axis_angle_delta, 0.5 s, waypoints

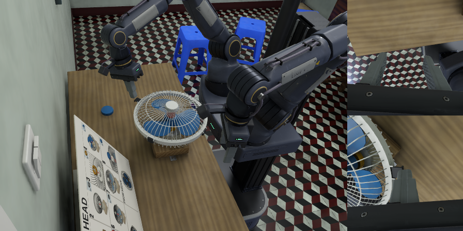R 490 -16 975, -23 21 -95, 68 -67 -31, 0. L 302 361 1071, 0 0 -100, -24 -97 0, 55. Base. Camera 623 794 1678, -25 -67 -70, -96 27 9

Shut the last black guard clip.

right position: -0.1 0.0 -0.4; rotation: 0.48 -0.88 -0.06 0.5; gripper: 0.1
left position: 0.0 0.0 0.0
base: 0.0 0.0 0.0
